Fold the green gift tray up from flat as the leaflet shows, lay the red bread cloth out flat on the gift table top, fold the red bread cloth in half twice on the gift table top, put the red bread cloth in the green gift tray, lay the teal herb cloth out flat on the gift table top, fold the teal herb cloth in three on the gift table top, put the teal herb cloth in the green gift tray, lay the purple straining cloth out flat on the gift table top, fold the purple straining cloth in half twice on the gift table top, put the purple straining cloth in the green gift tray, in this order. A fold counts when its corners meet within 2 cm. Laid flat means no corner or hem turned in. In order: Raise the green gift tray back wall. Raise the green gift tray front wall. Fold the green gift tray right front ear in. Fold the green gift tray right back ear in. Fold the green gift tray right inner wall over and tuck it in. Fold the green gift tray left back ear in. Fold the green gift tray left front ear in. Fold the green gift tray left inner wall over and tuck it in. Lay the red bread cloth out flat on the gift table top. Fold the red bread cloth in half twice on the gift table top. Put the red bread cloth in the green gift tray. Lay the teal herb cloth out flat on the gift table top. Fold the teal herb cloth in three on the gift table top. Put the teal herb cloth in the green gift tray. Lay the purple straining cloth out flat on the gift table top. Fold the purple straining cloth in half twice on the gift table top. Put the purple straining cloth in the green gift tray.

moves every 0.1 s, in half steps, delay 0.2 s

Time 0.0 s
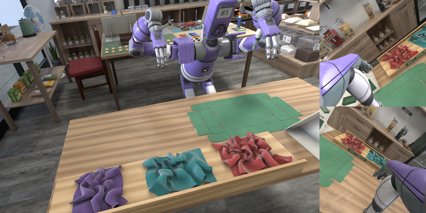C535 R497594492500600500516500401096t515488623i521606624m504606625r487607622e456595558 L606579458500600500484500599096t515512623i521394624m504394625r487393622e641584518

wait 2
R500502500 L500502500
Re498498501 Le504498500
Re497496502 Le507496500
Re495494503 Le509494500
Re494496501 Le509496500
Re494496501 Le510494501
Re495494503 L501504497e512494500
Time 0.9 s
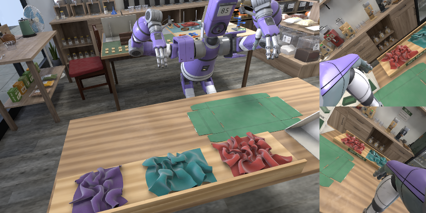C535 R497594492500600500516500401096t515488623i521606624m504606625r487607622e456594558 L606579459500600500484500599096t515512623i521394624m504394625r487393622e642583518

R500502500e495494503 Le513492502
Re495494503 L500502500e513490502
Re495494503 Le511490503
Re497494502 Le511488503
Re498496501 Le511488503
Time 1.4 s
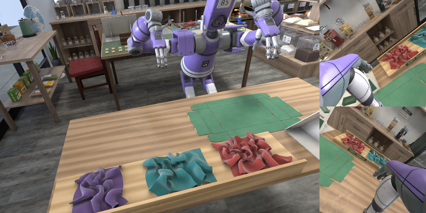C535 R497594492500600500516500401096t515488623i521606624m504606625r487607622e454593559 L606579458500600500484500599096t515512623i521394624m504394625r487393622e645581518

Re499496503 L500500500e512486505
Re499496503 Le511486503
Re501496502 Le509488504
R500500500e501498502 Le506492503
Re501498502 L500498500e506490506
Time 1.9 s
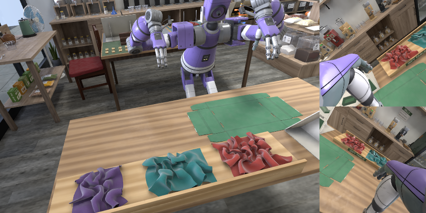C535 R497594492500600500516500401096t515488623i521606624m504606625r487607622e454592559 L606579458500600500484500599096t515512623i521394624m504394625r487393622e648578519

Re502498503 Le507488505
Re502496503 Le507486508
R500498500e502496503 L500500500e505490504
Re502498503 L500498500e502492503
Le501494502
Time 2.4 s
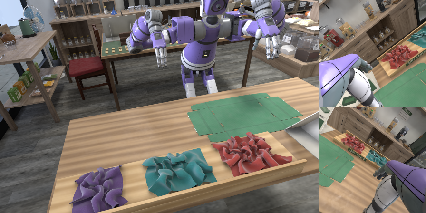C535 R497594492500600500516500401096t515488623i521606624m504606625r487607622e454591560 L606579458500600500484500599096t515512623i521394624m504394625r487393622e650575521

hold
hold
hold
hold
hold
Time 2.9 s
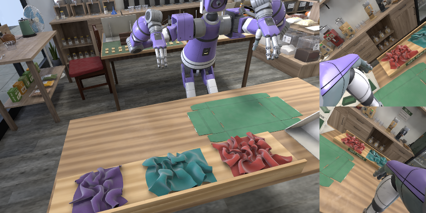C535 R497594492500600500516500401096t515488623i521606624m504606625r487607622e454591561 L606579458500600500484500599096t515512623i521394624m504394625r487393622e651574521

hold
Ri499500500m500490500r500497501
Ri497500500m500466493r500476499
Ri495500500m501445471r501442481
Ri495500500m502451457r502440455
Rm502473461r503462449
Rm501492479
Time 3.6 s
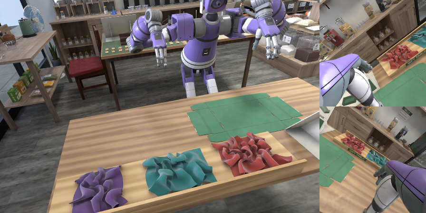C535 R497594492500600500516500401091t515488623i519606624m504583622r487591622e454591561 L606579458500600500484500599096t515512623i521394624m504394625r487393622e651574521

Rm501498493r501499488
Rm500499495r500500494
Rm500500496
R513510499t500502501i500498501 L501512502500508500500
R537528500 L504534502500522500500
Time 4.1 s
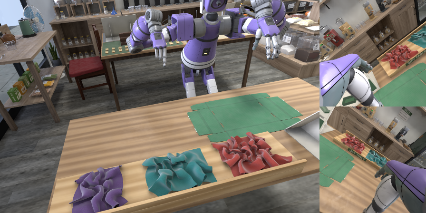C535 R497594492500600500516500401072t515488623i515605624m506544578r490540569e454591561 L606579458500600500484500599096t515512623i521394624m504394625r487393622e651574521

R553540500t500505501i500496501 L506552503500532500500
R557546500t500507502i500490503m500500499 L509558504500534500500
R556546498t500504501i500499501m500499500 L509556504500534500500
R554544497t500504501i500495501m500499500 L506554503500536500500
R555544496t500513502i500485502m500500498r500501498 L504554502501536502500
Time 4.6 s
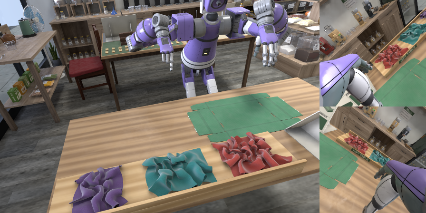C535 R505600492500600500516500401067t515491624i515602625m506544574r490540566e454588561 L607587459500600500501500600096t515512623i521394624m504394625r487393622e656582523

R556544498t500499499i500502499m500501500r500500501 L505556504501536502500
R556544498t500500499i500506498r500500501 L506556503500534500500
R556542498t500497498i500511497 L506554503500534500500
R559542499t500502499i500500498 L506554503500534500500
R559542499t500504500i500498498 L506556503501534502500e518526520
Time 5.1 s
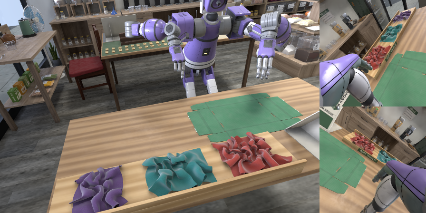C535 R521613491499600500516500401054t515498625i515591628m506544574r490540566e455565558 L609603460500600500536500593096t515512623i521394624m504394625r487393622e663593528

R559544499t500505499 L506558503501536502500
R557544500t500505497i500499498 L506556503498536501500
R556542498t500505495i500496494 L504556502500534500500
R556542498t500505493i500495492 L506556503500534500500
R555544499t500504494i500496492 L506554503500534500500
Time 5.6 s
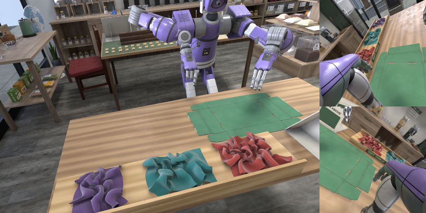C535 R537625491499600500516500401048t516504623i515590625m506544574r490540566e468547542 L610618461500600500564500577096t515512623i521394624m504394625r487393622e667601533

R556544501t500505493i500496494 L506556503500534500500
R556544501t500512497i501490499m500499498r500500498 L505556504500534500500
R556544498t499502496i499499497m500499500r500500499e553536440 L505556504500534500500
R556544498t500503493i500498492r500500501e543558443 L505556501500536500500
R557544500i500501492m500500501r500500501e539570448 L505556501500536500500
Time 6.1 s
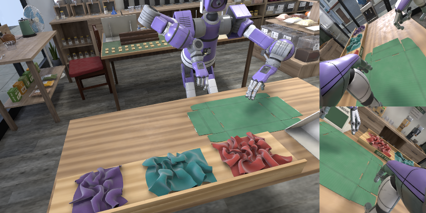C535 R552637491500600500516500401034t516513614i516581615m506544574r490540566e485547523 L612633462500600500585500552096t515512623i521394624m504394625r487393622e666607534

R556544498t501502495i501498495e539572455 L506556503500534500500
R556548498t501504498i501496499e539576459 L506558506500536500500
R545536498t501506499i501494498m500500499r500500499e532560470 L504542502500528500500
R521518500t500501500i500498500m500501500r501500500 L501520502
Rt500504499i500496499r500500499
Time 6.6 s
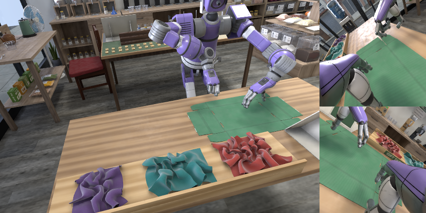C535 R567649490500600500516500401028t516517607i516577608m506543574r490540566e497565510 L613648463499600500598501522096t515512623i521394624m504394625r487393622e661610533

Rt500499500i500501501m500500501r500500501
hold
R493492500 L501514497
R480476502 L500540500
R471464502 L498548501
